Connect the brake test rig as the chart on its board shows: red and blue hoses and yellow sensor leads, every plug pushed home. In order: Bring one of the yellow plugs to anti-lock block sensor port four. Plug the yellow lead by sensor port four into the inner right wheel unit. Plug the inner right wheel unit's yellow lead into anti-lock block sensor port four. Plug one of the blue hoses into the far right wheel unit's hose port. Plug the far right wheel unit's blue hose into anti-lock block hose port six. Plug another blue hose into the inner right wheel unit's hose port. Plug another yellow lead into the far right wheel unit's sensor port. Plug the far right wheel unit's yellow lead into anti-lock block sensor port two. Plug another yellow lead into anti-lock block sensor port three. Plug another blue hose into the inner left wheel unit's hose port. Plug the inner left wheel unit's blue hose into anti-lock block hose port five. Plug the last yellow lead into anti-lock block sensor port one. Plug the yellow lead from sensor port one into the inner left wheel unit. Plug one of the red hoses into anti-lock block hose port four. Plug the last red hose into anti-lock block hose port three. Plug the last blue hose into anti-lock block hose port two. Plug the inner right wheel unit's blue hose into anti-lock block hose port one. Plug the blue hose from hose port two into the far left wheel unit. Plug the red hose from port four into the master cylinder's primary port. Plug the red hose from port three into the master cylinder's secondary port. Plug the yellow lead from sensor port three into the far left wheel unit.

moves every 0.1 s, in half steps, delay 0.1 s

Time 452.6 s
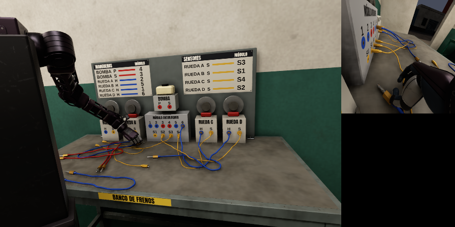C513 R448599509530590533573501431010t514524591i515555591m506537559r492534554l483533549e383517475

R499492498t500499500i500501500r500500501e499488507
R501494497
hold
hold
hold
R489500500500502500500
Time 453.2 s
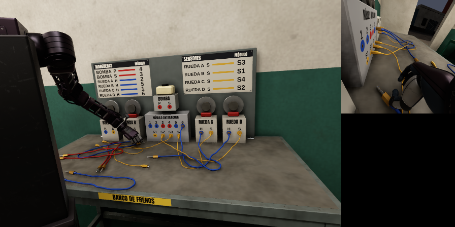C513 R449598509530590532573500431012t514522591i515556591m506537563r492534555l482533550e382514477

R480500504502504499500
R471500509502508499500e500498500
R468502511501512497500
R474504511501512497500
R484506509501510497500
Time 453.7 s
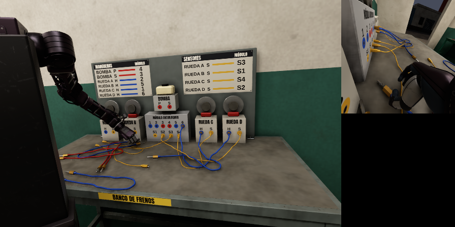C513 R444598511532589531569500428012t514522591i515556591m506537563r492534555l482533550e382515476

R493508505502508499500
R499508503
R500506500
hold
hold
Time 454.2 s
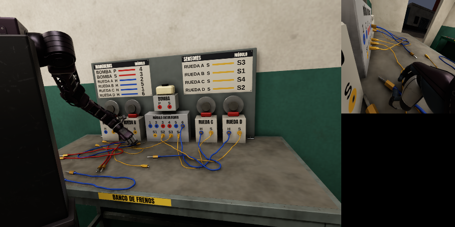C513 R442600513535589530565500424012t514522591i515556591m506537563r492534555l482533550e385517476

hold
R497500499501500502500
R498502501504504505500
R499504503505506507500
R499504503506508509500e510502503
R501502502506508509500e507502501
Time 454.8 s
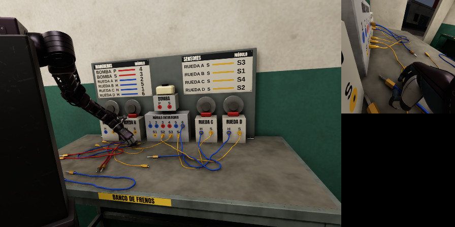C513 R441601513533589531563504422012t514522591i515556591m506537563r492534555l482533550e386517476

R500502500507508508500e505502502
R500504500507506506500e506502500
R500506500e507508497
R499506498e507510495
R497506499e506510498
